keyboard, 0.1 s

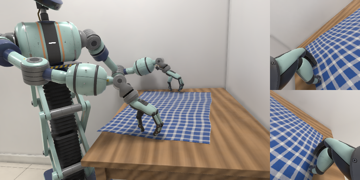R 31 342 681, -1 100 0, 94 1 -34, 40, tips 15 19 124, 21 74 125, 4 75 125, -12 75 122. L 251 338 1247, -1 100 -1, -93 -1 36, 40, tips 15 -19 124, 21 -74 125, 4 -74 125, -12 -75 122. Camera 1117, -2 25 97, 100 8 0

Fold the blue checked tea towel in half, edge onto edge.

R> f5 w1 L> f5 w1
